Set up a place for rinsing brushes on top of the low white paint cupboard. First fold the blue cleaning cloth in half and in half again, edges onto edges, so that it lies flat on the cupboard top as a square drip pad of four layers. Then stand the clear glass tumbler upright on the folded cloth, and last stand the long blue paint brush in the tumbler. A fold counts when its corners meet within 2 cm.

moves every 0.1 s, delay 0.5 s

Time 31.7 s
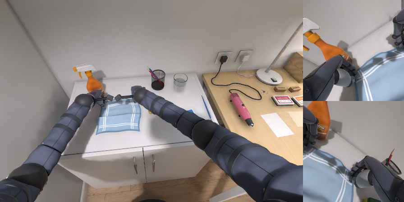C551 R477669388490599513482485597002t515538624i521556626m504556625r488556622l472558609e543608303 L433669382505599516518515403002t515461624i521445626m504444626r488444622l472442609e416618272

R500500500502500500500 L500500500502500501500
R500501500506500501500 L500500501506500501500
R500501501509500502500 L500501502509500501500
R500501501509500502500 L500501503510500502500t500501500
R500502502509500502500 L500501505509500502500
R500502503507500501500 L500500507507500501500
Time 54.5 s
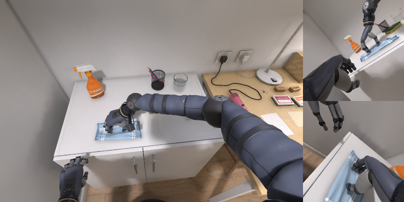C551 R458669340499600500400499494044t515517625i521576626m504577626r488577621l472579610e550593314 L434664294490583555514556418030t515476624i521430625m504430625r487430621l472428609e445614172

R504503499t501517497i500492499r500498500l500498500
R505503500t501512497i500492499m500495500r500497500l500496500
R505504500t501508498i500493499m500494500r500495500l500495500
R505504500t500505499i500494499m500495500r500495500l500495500
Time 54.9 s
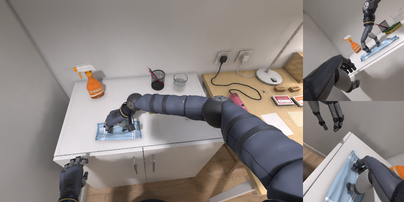C551 R459669341500600500400500494037t515522624i521573625m504575625r488571621l472573610e550593314 L434664295490583555514556418030t515476624i521430625m504430625r487430621l472428609e445614172

R505504500t500504499i500495499m500496499r500496500l500496500
R505505501t500504499i500496500m500497500r500496500l500496500
R505505501m500497500l500497500
R506505500t500504499i500497499r500497500l500497500
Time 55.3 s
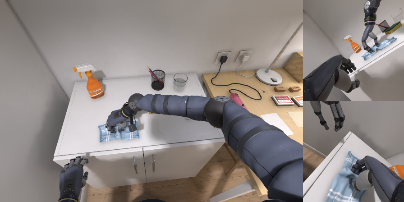C551 R460669340499600500400499494011t517540620i521563624m504568624r488567621l472569610e552594314 L434664294490583555514556418030t515476624i521430625m504430625r487430621l472428609e445614172

R507506500i499496499m500497500
R506506501t500505499r500498500l500498500
R506506501
R507506501i500495499m500498500r500498500l500498500
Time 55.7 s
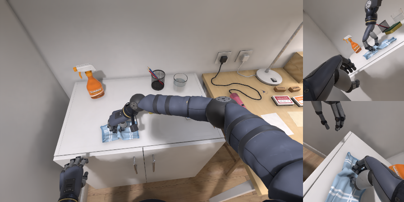C551 R461670341499600500400499494003t517543620i521559623m504563623r488562621l472564610e553594314 L434664295490583555514556418030t515476624i521430625m504430625r487430621l472428609e445614173

R507506501t501505498i500494499
Rm500498500r500498500l500498500
R504506500t501506498i500493499m500498500
hold
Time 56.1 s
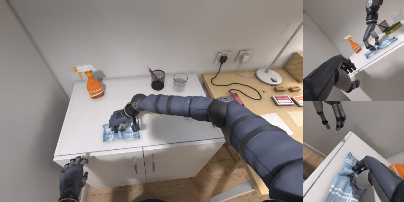C551 R463670341498600500400498494001t516544620i520559624m504561623r488560621l472562610e554594314 L434664295490583555514556418030t515476624i521430625m504430625r487430621l472428609e445614173

Ri500493498m500497499r500499500l501499500
R504506500t501508497r500498500
Ri500493498l500499500
hold
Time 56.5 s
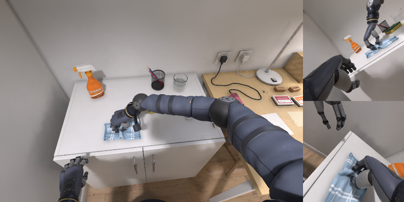C551 R464669341498600500400498494000t516543621i521558624m504559624r488557621l472559610e556594314 L434664295490583555514556418030t515476624i521430625m504430625r487430621l472428609e445614173

hold
Rl500499500
R502501500i499492498
R501494500500499499500
R498483500500499501500t501509497m500497499
R495471500500500503500i500492497r500499500l500499500
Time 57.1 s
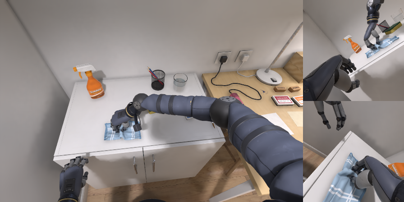C551 R464669341498600500400498494000t516543621i521558624m504559624r488555621l472558610e556594314 L434664295490583555514556418030t515476624i521430625m504430625r487430621l472428609e445614173

R492466499500500503500
R488466499499500504500m500497500
R483468499499500505500t501510496r500499500e497488506
R478471499500499505500i499491497e491490505
R474475498500499505500m500497499l500499500e486493503
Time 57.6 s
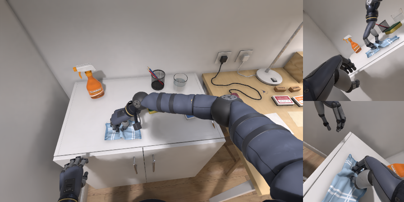C551 R464664340498600500400498493000t516543621i521558625m504558624r488555621l472557610e558591316 L434664294490583555514556418030t515476624i521430625m504430625r487430621l472428609e445613172

R473481498499500504500e482494502
R476486498499501504500r500499500
R480490499500500503500i500490497
R488495499500500502500
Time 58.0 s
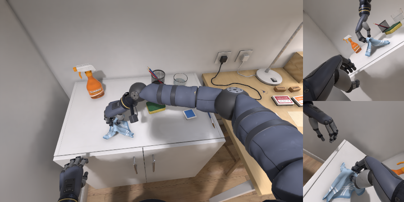C551 R457649340491600500401491493000t516544622i521558625m504557625r488554621l472556610e557585318 L434664294490583555514556418030t515476624i521430625m504430625r487430621l472428609e444613172

R495497499t501511496m501497499
Rl500499500
hold
Ri499490496m500496498r500499500
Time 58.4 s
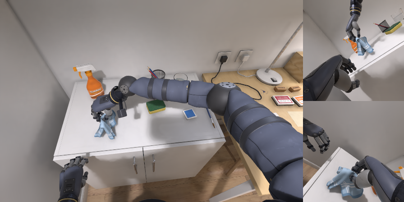C551 R446642339485599499401485493000t516544622i521558625m504557625r488553622l472555610e550584319 L434664294490583555514556418030t515476624i521430625m504430625r487430621l472428609e445613172

hold
hold
hold
hold
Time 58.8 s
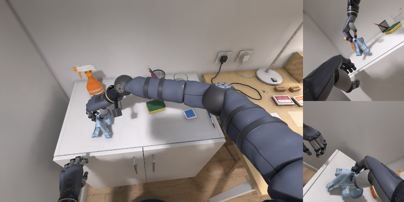C551 R444640339484599499402484493000t516544622i521558626m504557625r488553621l472555610e549584318 L434664294490583555514556418030t515476624i521430625m504430625r487430621l472428609e444613172

hold
hold
hold
hold
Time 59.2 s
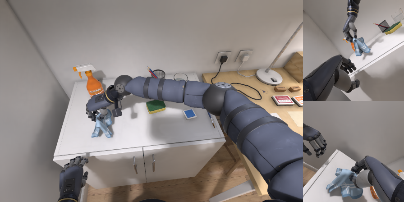C551 R444641339484599499402484493000t516544622i521558625m504557625r488552621l472554610e549584318 L434664294490583555514556418030t515476624i521430625m504430625r487430621l472428609e444613172

hold
hold
hold
hold
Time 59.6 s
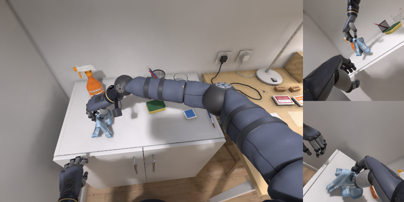C551 R444641339484599499402484493000t516544622i521558625m504557625r488552621l472554610e549584318 L434664294490583555514556418030t515476624i521430625m504430625r487430621l472428609e444613172

hold
R500500500
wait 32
R502502501500500505500
R505504501500500510500
R509507500499500513500
R512508501499500515500
R516511502499500514500
R520513501499500512500
R522512501500501509500
R522510501500501505500
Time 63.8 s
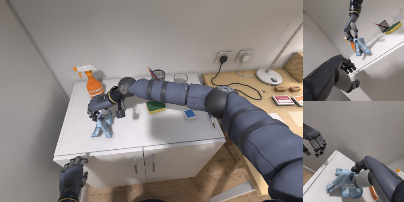C551 R445642339474597498404474493000t516544622i521558625m504557625r488552621l472554610e554591316 L434664294490583555514556418030t515476624i521430625m504430625r487430621l472428609e445613172

R522508501500500503500
R523508501500499502500e516506492
R522509501499500502500e515505492
R520510502499500502500e513506491
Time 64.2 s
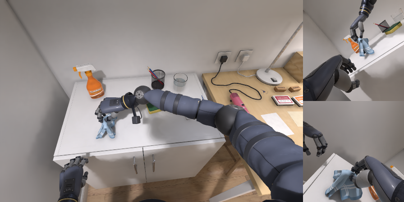C551 R452646340456590497411456494000t516544622i521558625m504557625r488552621l472554610e564603308 L434664294490583555514556418030t515476624i521430625m504430625r487430621l472428609e444613172

R517510501
R513508501500500501500
R507505500
hold
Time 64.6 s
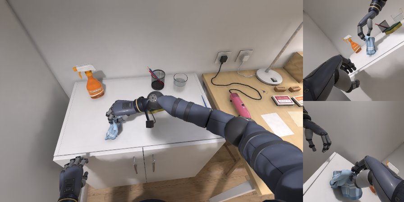C551 R461650341452587498413452494000t516544622i521558625m504557625r488552621l472554610e571606303 L434664294490583555514556418030t515476624i521430625m504430625r487430621l472428609e445613172

hold
hold
hold
hold
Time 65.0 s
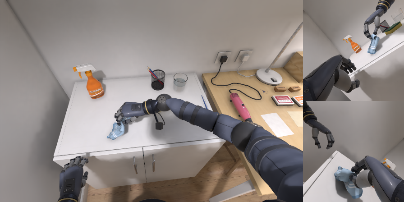C551 R468654341450586497414450494000t516544622i521558625m504557625r488552621l472554610e575609301 L434664294490583555514556418030t515476624i521430625m504430625r487430621l472428609e444613172

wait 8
R505503500500500501500
R510507501500500502500
R513510501500500503500
R514510501500500503500
R514511501499500503500
R514511501499500503500
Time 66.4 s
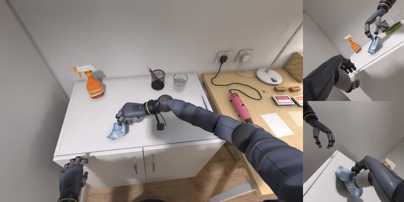C551 R469654341449586497414449494000t516544622i521558625m504557625r488552621l472554610e575609300 L434664294490583555514556418030t515476624i521430625m504430625r487430621l472428609e445613172

R514512500500500503500t501511496
R514511501500500503500
R512510501
R509509500500500502500i499489496
